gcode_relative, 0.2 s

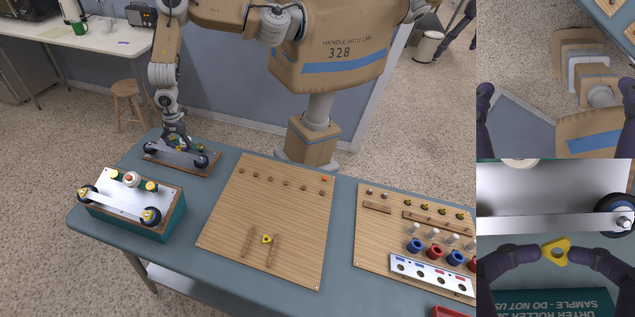R 10 -628 982, 0 0 -100, 73 68 0, 23, tips 0 -21 130, 0 19 130. L 282 200 1341, 0 0 -100, 0 -100 0, 126, tips 0 75 146, 0 -74 147. Base. Camera 753 -684 1653, -65 26 -71, 37 93 0

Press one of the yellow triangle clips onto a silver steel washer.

T1 G91 G1 X-27.4 Y-24.3 Z-0.6 A0.5 B0.1 C2.2 S8.6
